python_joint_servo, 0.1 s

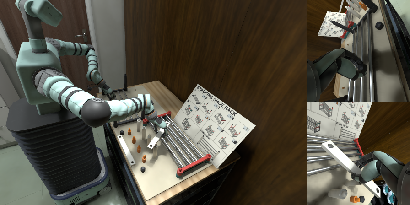R joints 63 89 -77 109 75 -85 130, 467 -470 142, 0 0 -100, 55 -84 0, 20, tips 12 23 104, 19 56 105, 5 56 105. L joints 66 47 -92 131 38 -79 80, 357 60 61, 23 17 -96, -61 79 0, 15, tips 13 -26 104, 20 -54 105, 5 -53 105. Torso joints 280. Base. Camera 120 -947 783, 42 68 -60, 88 -48 7
right.servo_j([1.098, 1.561, -1.336, 1.895, 1.314, -1.487, 2.266])
right.gripper.move(0.020)
right.move_thumb(0.012, 0.023, 0.104)
right.move_index(0.019, 0.056, 0.105)
right.move_middle(0.005, 0.056, 0.105)
left.servo_j([1.158, 0.820, -1.614, 2.278, 0.663, -1.384, 1.399])
left.gripper.move(0.015)
left.move_thumb(0.013, -0.026, 0.104)
left.move_index(0.020, -0.054, 0.105)
left.move_middle(0.005, -0.053, 0.105)
torso.move(0.280)
base.move(0.000, 0.000, 0.000)

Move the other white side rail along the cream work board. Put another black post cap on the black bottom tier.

right.servo_j([1.048, 1.638, -1.341, 1.863, 1.330, -1.445, 2.284])
right.gripper.move(0.006)
right.move_thumb(0.014, 0.044, 0.097)
right.move_index(0.018, 0.045, 0.102)
right.move_middle(0.005, 0.045, 0.101)
left.servo_j([1.123, 0.806, -1.636, 2.326, 0.630, -1.415, 1.394])
left.gripper.move(0.001)
left.move_thumb(0.015, -0.044, 0.097)
left.move_index(0.018, -0.043, 0.102)
left.move_middle(0.004, -0.045, 0.101)
